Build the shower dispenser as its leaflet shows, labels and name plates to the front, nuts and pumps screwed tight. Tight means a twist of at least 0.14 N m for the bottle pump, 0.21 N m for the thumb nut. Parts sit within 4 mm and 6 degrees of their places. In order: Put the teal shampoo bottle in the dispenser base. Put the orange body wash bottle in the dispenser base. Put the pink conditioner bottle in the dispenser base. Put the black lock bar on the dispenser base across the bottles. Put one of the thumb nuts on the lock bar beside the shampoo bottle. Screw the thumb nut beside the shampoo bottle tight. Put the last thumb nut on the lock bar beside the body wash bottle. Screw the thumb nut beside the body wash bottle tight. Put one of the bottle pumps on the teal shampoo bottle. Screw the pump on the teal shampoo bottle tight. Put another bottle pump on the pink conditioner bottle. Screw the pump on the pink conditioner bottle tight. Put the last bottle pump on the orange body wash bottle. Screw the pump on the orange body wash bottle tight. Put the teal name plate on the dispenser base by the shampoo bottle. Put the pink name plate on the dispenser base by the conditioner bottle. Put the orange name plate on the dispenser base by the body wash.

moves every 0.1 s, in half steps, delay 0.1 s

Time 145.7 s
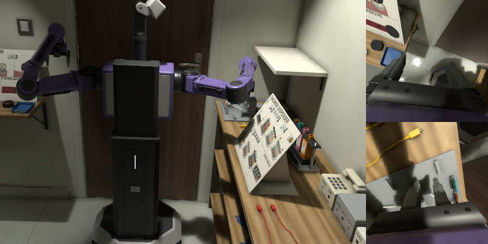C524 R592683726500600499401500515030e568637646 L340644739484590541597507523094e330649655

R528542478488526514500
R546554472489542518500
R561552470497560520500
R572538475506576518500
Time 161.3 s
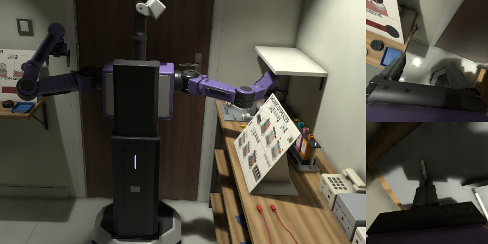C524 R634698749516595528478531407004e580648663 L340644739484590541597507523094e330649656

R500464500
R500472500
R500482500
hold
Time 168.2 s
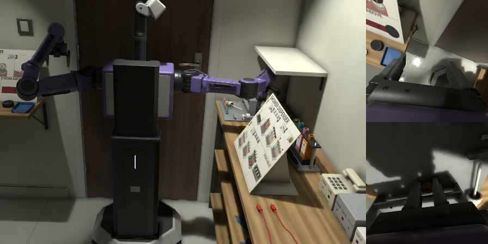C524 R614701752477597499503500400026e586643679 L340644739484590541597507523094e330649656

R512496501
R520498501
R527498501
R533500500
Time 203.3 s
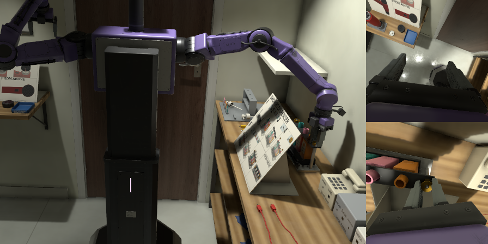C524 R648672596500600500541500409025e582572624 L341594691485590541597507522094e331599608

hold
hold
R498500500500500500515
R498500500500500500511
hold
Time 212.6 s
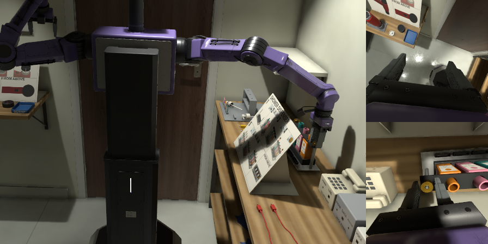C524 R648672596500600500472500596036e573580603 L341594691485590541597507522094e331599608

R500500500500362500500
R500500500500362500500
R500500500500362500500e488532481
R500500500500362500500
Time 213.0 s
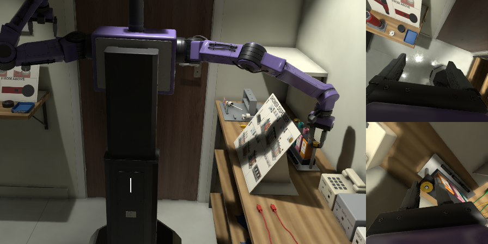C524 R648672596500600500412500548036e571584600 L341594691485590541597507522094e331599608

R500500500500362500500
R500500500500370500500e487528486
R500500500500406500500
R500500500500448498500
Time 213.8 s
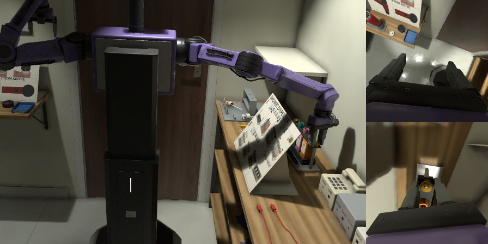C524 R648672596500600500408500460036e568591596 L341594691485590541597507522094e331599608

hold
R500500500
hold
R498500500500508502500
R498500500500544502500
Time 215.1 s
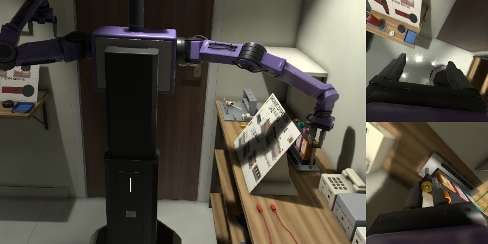C524 R648672596501600500428501570025e571584600 L341594691485590541597507522094e331599608

R498500500502642500500
R498500500502642500500e514474528
R498500500502644500500
R498500500502644500500
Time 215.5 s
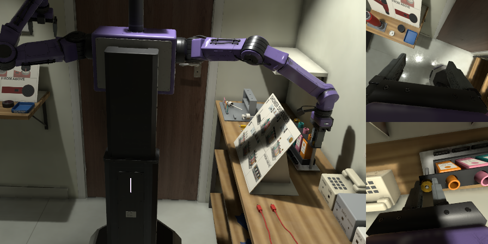C524 R648672596501600500501500600025e574579605 L341594691485590541597507522094e331599608

R498500500500642500500e517482531
R498500500500642502500
R498500500500642500500
R498500500502642500500
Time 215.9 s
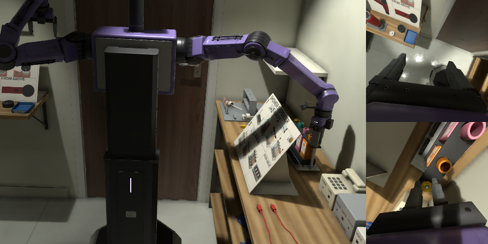C524 R648672596501600500573500568025e576575610 L341594691485590541597507522094e331599608

R498500500500642500500e515490531
R498500500500642500500
R498500500500642500500
R498500500500642500500
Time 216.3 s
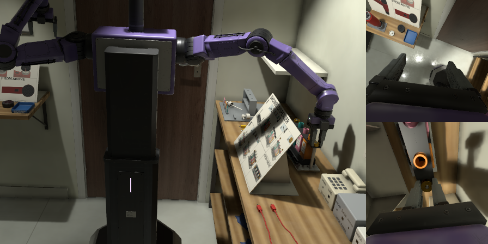C524 R648673596500600500600500494025e579573615 L341594691485590541597507522094e331599608

R498500500500636500500
R498500500500600500500
hold
hold
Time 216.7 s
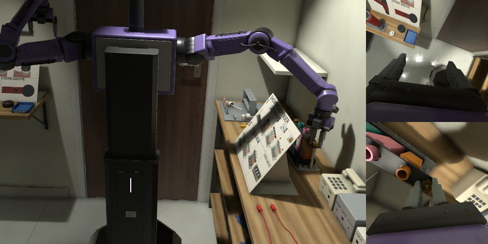C524 R648673596500600500571500430026e581573621 L342594691485590541597507522094e331599608

hold
hold
hold
R501500502500504500514
R504500501500504500511
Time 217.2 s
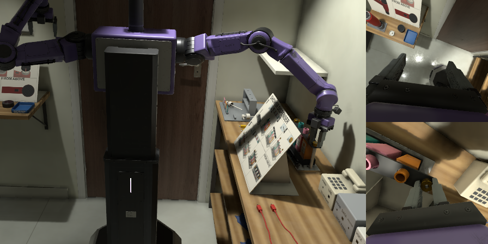C524 R648673596500600500564500423026e582573622 L341594691485590541597507522094e331599608

R503486503
R503470505500500500530
R498450518495482503500
R488432532489460510500
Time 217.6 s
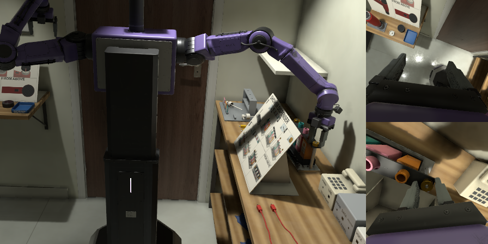C524 R648672596500600500563500423038e582572622 L342593691485590541597507522094e331599608

R481432553488430516500
R479434567486408521500e485446527
R479440575488392524500
R480444580489384526500
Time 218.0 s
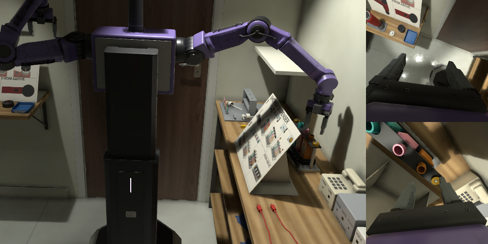C524 R646659605494599491588501453056e580563626 L341594691485590541597507522094e331599608

R478444581491380527500
R476444583495378528500
R472442580497376530500
R469440577499376531500e470462495
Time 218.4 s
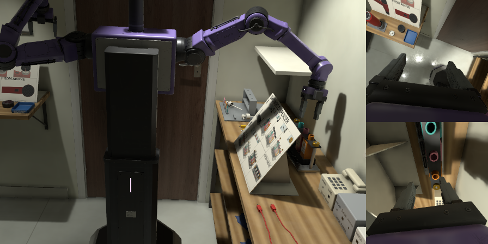C524 R642650618489597480597515518056e576555630 L341594691485590541597507522094e331599608

R465436574499376531500e466462486
R460434572501376531500e463464476
R450432570502374533500
R443434566503376532500
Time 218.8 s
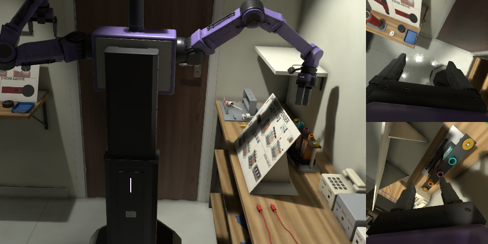C524 R636640631490595471559529576056e571548628 L342593691485590541597507522094e331599608

R439446557501390529500e459478457
R441460547502406525500e471520417
R442470541503416523500e487564386
R436478542503412523500e498610368
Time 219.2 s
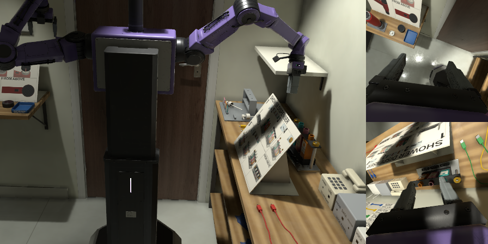C524 R626632640494594467499533594056e564545621 L341594691485590541597507522094e331599608

R423482547503398523500e502632377
R412494557501386523500e505630406
R406508565501382521500e503608437
R412526571498382518500e512588468
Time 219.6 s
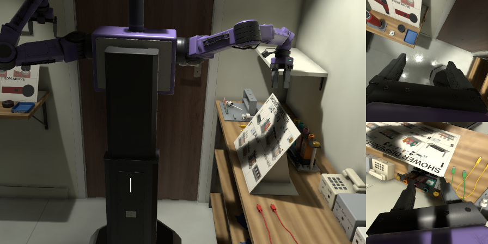C524 R613629648501594467444528578056e563563601 L342593691485590541597507522094e331599608

R422544575495386513500e520580484
R439562582492390506500e534578504
R458578586490396500500e546578524
R475588593487402495500e554578538
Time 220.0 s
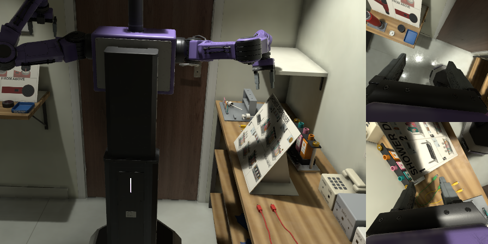C524 R601637660516594469407525526056e566577597 L341594691485590541597507522094e331599608

R486596598486406490500
R494600601482410487500
R497604604481414485500
R497604604479414485500
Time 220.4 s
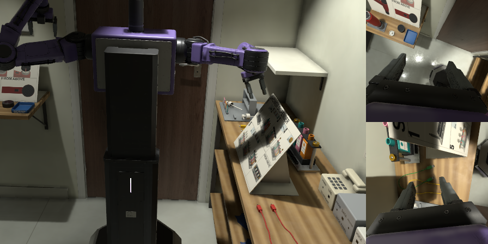C524 R599653675536590474408529473056e576589605 L341594691485590541597507522094e331599608

R494604608479412485500
R488600608477410484500
R481596609475410484500
R478592608471408485500
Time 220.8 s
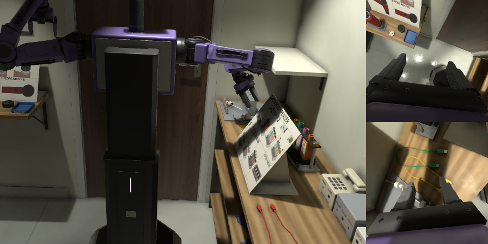C524 R598669693554583486436530430056e585593622 L341594691485590541597507522094e331599608

R478590608467406484500
R479584604463408483500
R480578598461412484500
R483566584465424485500
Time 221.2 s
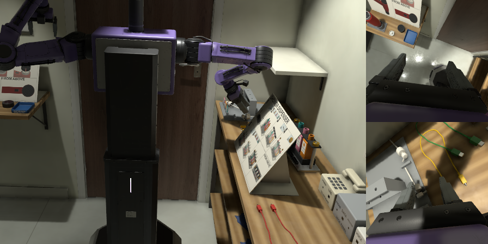C524 R594684710565576501483517403056e589596643 L341594691485590541597507522094e331599608

R488552565470440488500
R494534542479460493500
hold
hold
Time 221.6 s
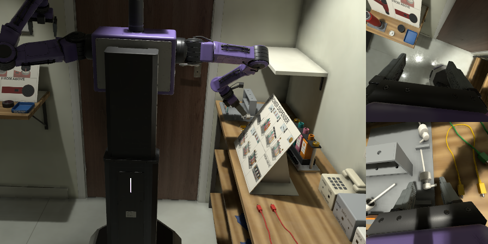C524 R592692721568573511515500401056e589599658 L341594691485590541597507522094e331599608

hold
hold
hold
R512510503502500500496
R524520504
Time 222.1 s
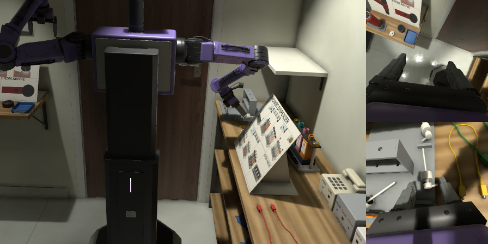C524 R592692721568573511517499402056e588599659 L341594691485590541597507522094e331599608

R530528505
R530528505
R523522506
R518518502
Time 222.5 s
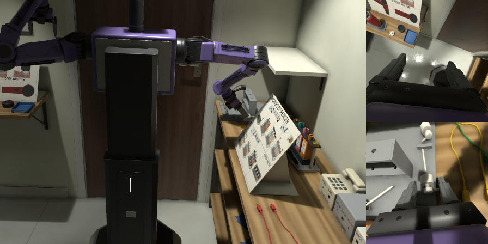C524 R596696722568573512517500402052e588600660 L341594691485590541597507522094e331599608

R512514501
R510512500
R508508502
R504504501
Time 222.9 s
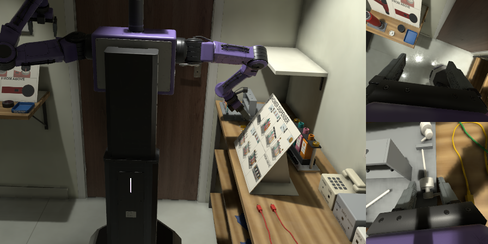C524 R599699722568573512517500402052e588600661 L341594691485590541597507522094e331599608

hold
hold
R500500500500500500460
R500500500500500500460
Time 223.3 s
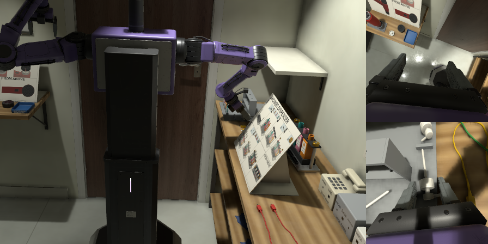C524 R599699722568573512517500402052e588600662 L341594691485590541597507522094e331599608

R500500500500500500462
hold
R500496500
R500490500
R500482500
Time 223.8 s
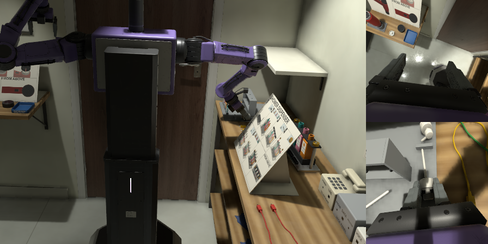C524 R599699722568573512517500402030e588600661 L341594691485590541597507522094e331599608

R500472500
R500466500
R500464500
R500472500
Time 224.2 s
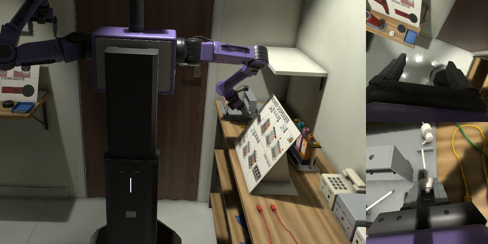C524 R599695722567573512517500402030e588599659 L341594691485590541597507522094e331599608

R500482500
R500492500
hold
hold
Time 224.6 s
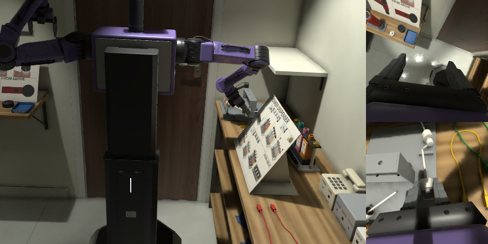C524 R599692722567573512517500402030e589599656 L341594691485590541597507522094e331599608

R497488489511510505500
R493476480524522512500
R484462465539534524500
R478456455548540532500
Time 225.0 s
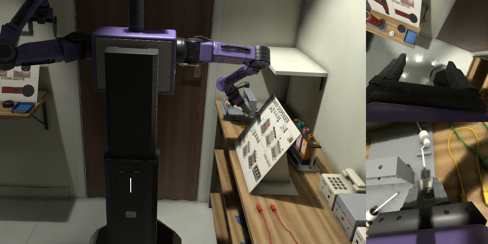C524 R599689721566574513510508401030e589598653 L341594691485590541597507522094e331599608

R472452454554542540500e492476374
R472452456555542544500e479480367
R474456465554540548500
R478458472552540550500
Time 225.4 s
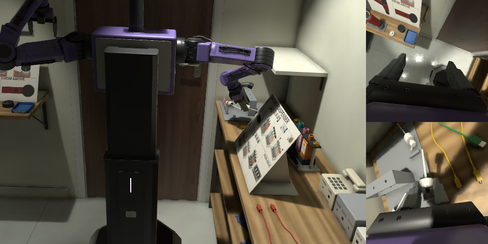C524 R595682713552582522482536408030e588595634 L341594691485590541597507522094e331599608

R483462477547540553500
R488462483544540556500
R490464483539538557500
R492464482537536561500
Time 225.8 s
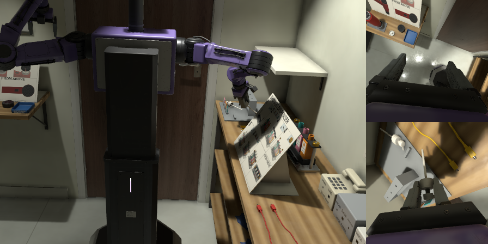C524 R592676709533588535450548428030e582594615 L341594691485590541597507522094e331599608

R489464477532534561500
R489462470528532562500
R485462461524530562500
R482458454522528563500
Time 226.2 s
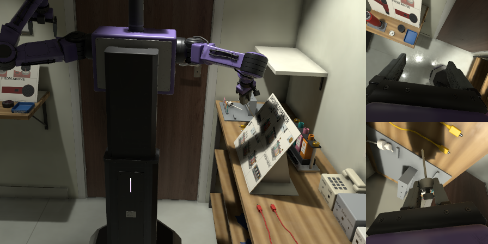C524 R590670705510588547422536448030e574593603 L341594691485590541597507522094e331599608

R480456448519524564500e442488442
R477452443517520564500e455438464
R481454444513516557500e474382496
R488458448509514548500e491340535
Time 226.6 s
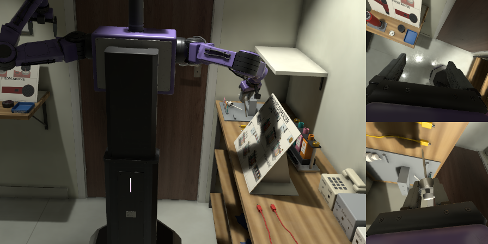C524 R587663698490583555409514462030e565589593 L341594691485590541597507522094e331599608

R493460453506512541500e498326567
R499464454505512536500e501330597
R505462456504512532500e500340626
R513460456505512528500e501360648
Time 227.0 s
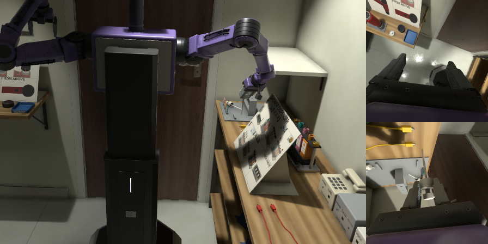C524 R585656689474576560405491469031e563563601 L341594691485590541597507522094e331599608

R517458455506510526500e501388655
R524454454506510524500e501420646
R539442444505510522500e500444634
R558430430503512519500e501466605
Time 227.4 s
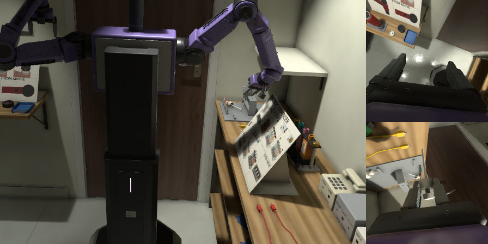C524 R587648680466569563406476476031e563542624 L341594691485590541597507522094e331599608

R581426423e507486565
R596432421503506503500e511504523
R607444423504500493500e520520493
R617460426504498484500e528532478
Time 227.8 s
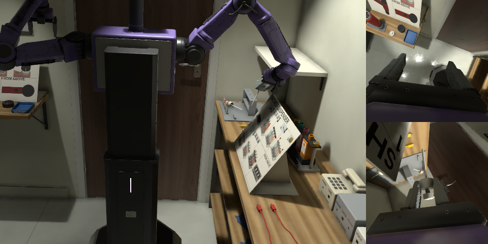C524 R599638670465567566406471480031e563538637 L341594691485590541597507522094e331599608

R624480430501492478500e540546473
R628498433503488472500e550560471
R628518433503484470500e559576471
R625532434504482468500
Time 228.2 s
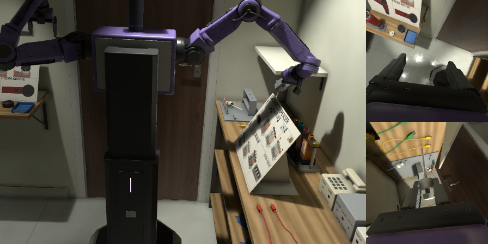C524 R621633658471569567404484476031e569544633 L341594691485590541597506522094e331599608

R615542434505482472500
R601544434503484478500
R576540442503486486500
R554530456502488492500
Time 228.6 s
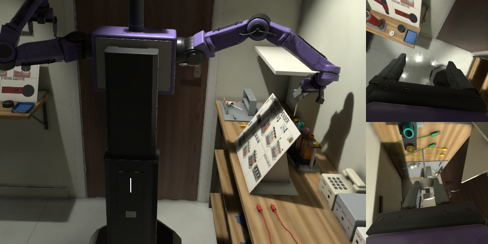C524 R640639646475570566406498466031e579561627 L341594691485590541597506522094e331599608

R529520472
hold
R503506497
hold
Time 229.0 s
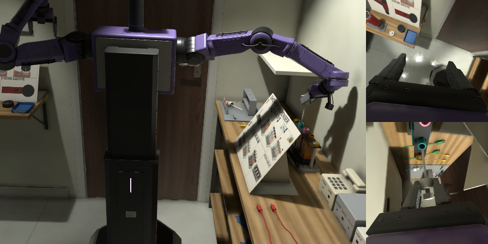C524 R645642642474570566407501463031e583573625 L341593691485590541597507522094e331599608

hold
hold
R498504500498498500500
R498506501
R498510501498498500500
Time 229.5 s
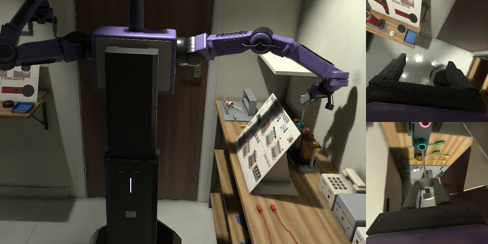C524 R645642642474571565408501462031e583573625 L341594691485590541597507522094e331599608

R498514501
R500520500
R500530500
R500548500
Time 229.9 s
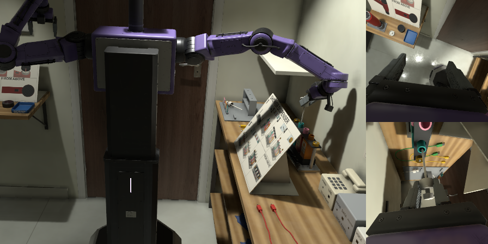C524 R645645642473571565408501461031e584574626 L341594691485590541597507522094e331599608

R500566500
R500584500
R502592500
R502584500
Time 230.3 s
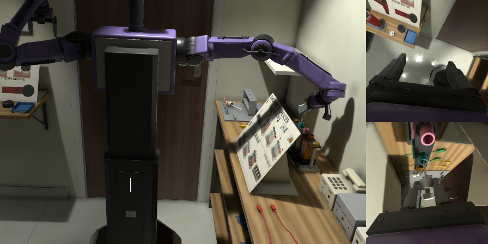C524 R645656642473571565408501461031e585581626 L341594691485590541597507522094e331599608

R502570500
R502548500
R500530502
R500516500
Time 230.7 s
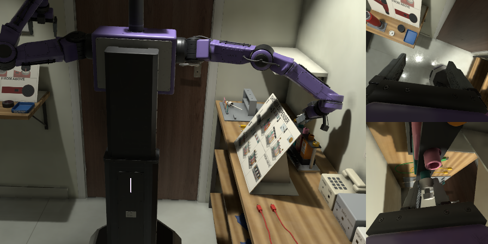C524 R645667642473571565408501461031e586591626 L341594691485590541597507522094e331599608

hold
R500504500
hold
hold
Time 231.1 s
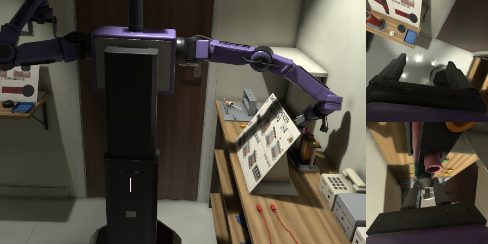C524 R645667642474571565408501462031e586592626 L341594691485590541597506522094e331599608

R500504502498500500519
hold
hold
hold
R500496498
